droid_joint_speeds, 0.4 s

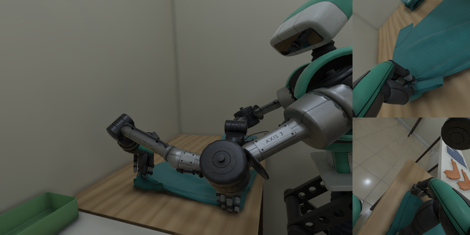R joints 72 18 -86 115 61 -59 5, 298 152 814, 0 1 -100, 0 100 1, 96, tips 15 -12 123, 21 103 125, 4 103 125, -13 101 122, -28 99 105. L joints 64 26 -33 65 77 -90 -71, 607 165 851, 7 1 -100, 0 100 1, 0, tips 15 -50 120, 24 -58 126, 2 -56 126, -12 -49 122, -28 -51 109. Torso joints 205. Base. Camera 205 773 1160, 40 -90 -15, -92 -40 -6

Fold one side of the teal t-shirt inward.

[-0.01, -0.03, 0.00, -0.03, -0.01, 0.00, 0.00, 0.00, 0.000, 0.008, -0.001, 0.000, 0.000, 0.000, 0.000, 0.003, 0.000, 0.000, 0.004, 0.000, -0.001, 0.003, -0.002, 0.00, 0.00, 0.00, 0.00, 0.00, 0.00, 0.00, 1.00, 0.000, 0.000, 0.000, 0.000, 0.000, 0.000, 0.000, 0.000, 0.000, 0.000, 0.000, 0.000, 0.000, 0.000, 0.000, 0.000, 0.000, 0.000, 0.000]
